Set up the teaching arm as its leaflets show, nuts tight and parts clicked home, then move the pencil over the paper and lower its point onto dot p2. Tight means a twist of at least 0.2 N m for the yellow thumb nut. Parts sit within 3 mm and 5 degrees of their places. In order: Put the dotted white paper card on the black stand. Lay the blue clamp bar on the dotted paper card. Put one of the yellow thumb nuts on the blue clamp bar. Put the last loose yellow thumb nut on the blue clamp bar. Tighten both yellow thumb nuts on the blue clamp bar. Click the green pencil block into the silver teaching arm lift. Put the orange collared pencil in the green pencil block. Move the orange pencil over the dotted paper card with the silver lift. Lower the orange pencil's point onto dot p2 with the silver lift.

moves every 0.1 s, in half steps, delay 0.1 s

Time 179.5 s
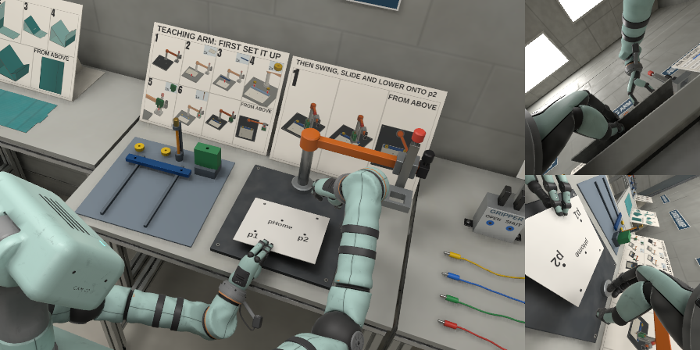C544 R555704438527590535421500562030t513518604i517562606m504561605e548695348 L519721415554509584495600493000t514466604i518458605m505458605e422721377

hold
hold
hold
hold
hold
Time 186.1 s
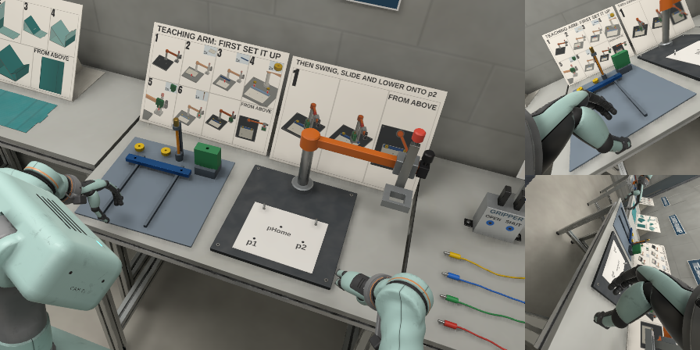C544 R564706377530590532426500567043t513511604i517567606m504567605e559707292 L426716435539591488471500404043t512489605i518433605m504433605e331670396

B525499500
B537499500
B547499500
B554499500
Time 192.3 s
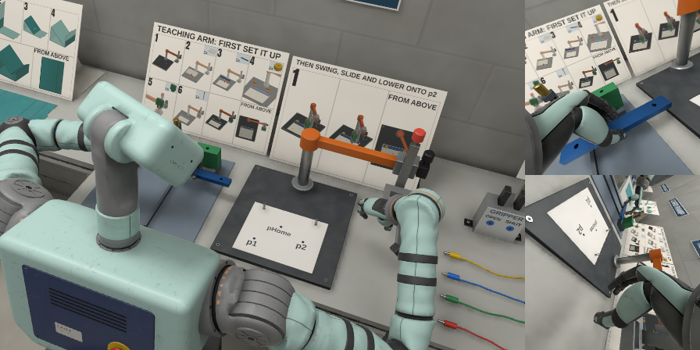C544 R582706426530590532426501567043t513511604i517567606m504567605e578707340 L475716470541590487469500405017t512476605i518447606m503446605e375683460

L589498462e603510519
L589498462e602510509
L589496462
L589496462
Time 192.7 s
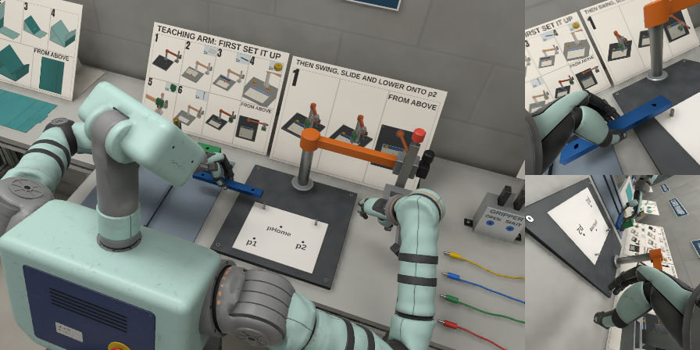C544 R582706426530590532426501567043t513511604i517567606m504567605e578707340 L496716462541590486469500405017t512476605i518447606m503446605e398686464

L589498462
L589498464
L585500467
L575504470
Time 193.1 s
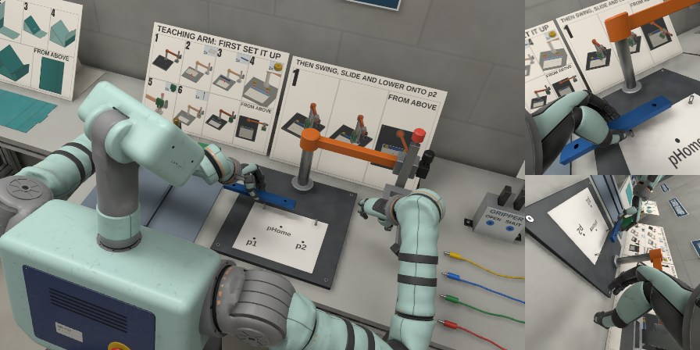C544 R582706426530590532426501567043t513511604i517567606m504567605e578707340 L516717454541590487469500405017t512476605i518447606m503446605e420687461

L564510473e564500475
L550512481
L537510486
L517504492
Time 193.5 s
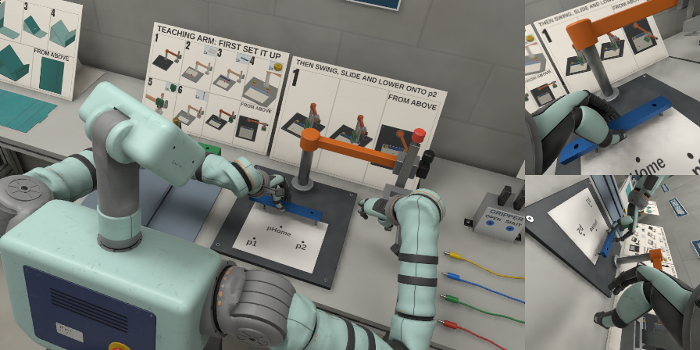C544 R582706426530590532426500567043t513511604i517567606m504567605e578707340 L532719448541590487469500405017t512476605i518447606m503446605e435687455

L502500498
hold
hold
hold
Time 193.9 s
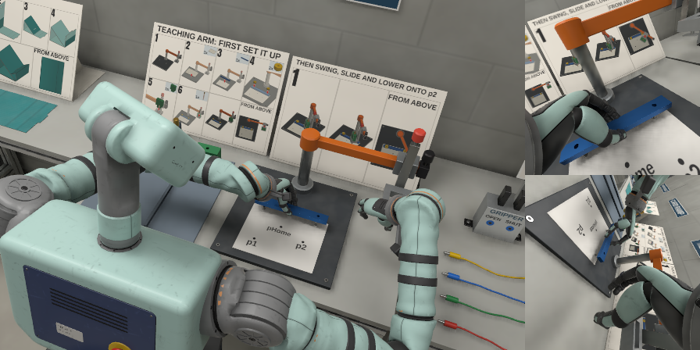C544 R582706426530590532426500567043t513511604i517567606m504567605e578707340 L535721447542590487469500405017t512476605i518447606m503446605e438688454

hold
hold
Lt502484495m501506497
L496494500
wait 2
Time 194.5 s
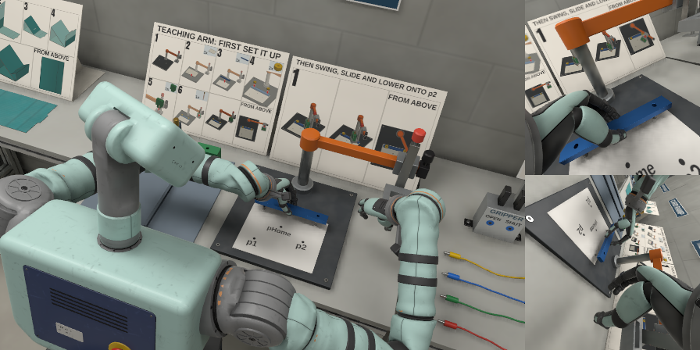C544 R582706426530590532426500567043t513511604i517567606m504567605e578707340 L534720447542590487469500405017t512476605i518447606m504446605e437688454

hold
L496496498498498500500
hold
L498500498
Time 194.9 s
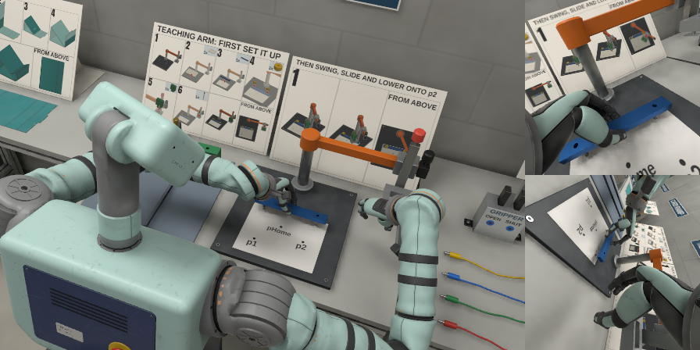C544 R582706426530590532426500567043t513511604i517567606m504567605e578707340 L534720447542590486470499405017t512476605i518447606m504446605e437688454

L498504498
L496504498
L496506498
hold
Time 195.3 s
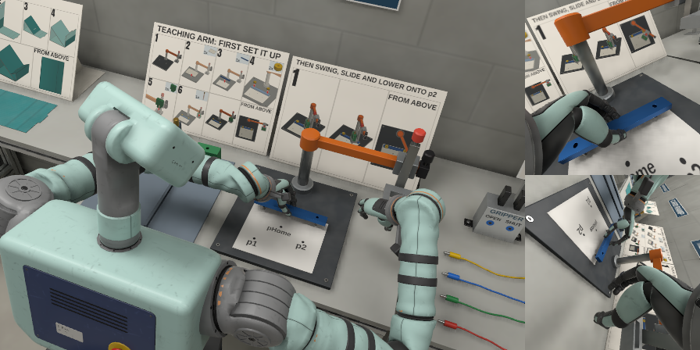C544 R582706426530590532426500567043t513511604i517567606m504567605e578707340 L534722447542590486470499405017t512476605i518447606m504446605e437688454

hold
hold
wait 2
L498504498500500498500
L498510498498500496500
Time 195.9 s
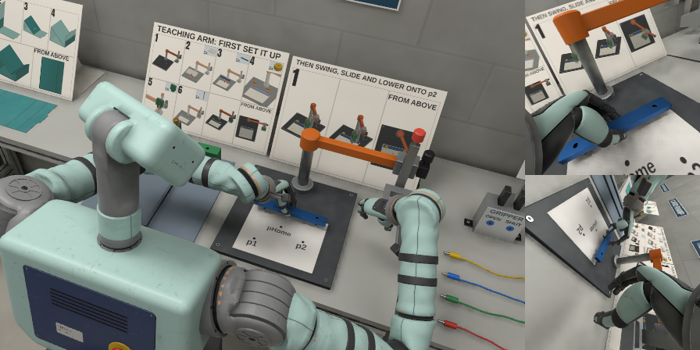C544 R582706426530590532426500567043t513511604i517567606m504567605e578707340 L534723447542590486470499405017t512476605i518447606m504446604e437689454

L496512500
L496510500498500498500t502488497i499509497m500504499
L498506498t501496499i500503499m500501500
L498500498t500501500i500499500m500499500
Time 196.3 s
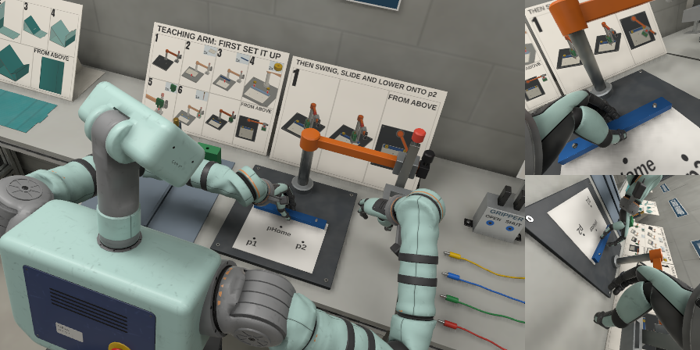C544 R582706426530590532426500567043t513511604i517567606m504567605e578707340 L534725447543589485470498405017t512476605i518447605m504446604e436691453

Lt500501500i500498500m500498500
Lt500501500i500498500m500497500
Lt500501500i500497500m500496501
Lt500505499i500493500m500492501
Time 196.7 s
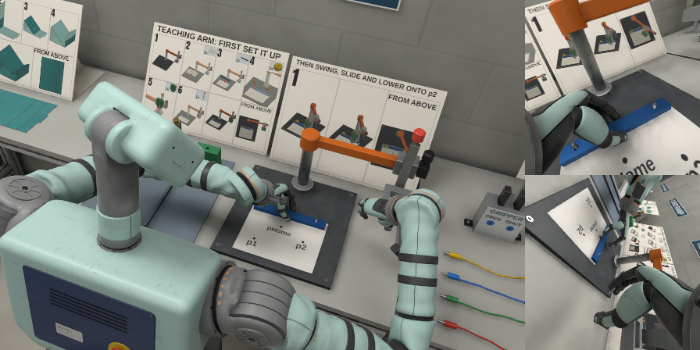C544 R582706426530590532426500567043t513511604i517567606m504567605e578707340 L534726447543589485470498405021t512479605i518445606m504445603e436691453

Lt500509500i500490500m499486502
Lt500507500
Lm499493501
Lm499496501
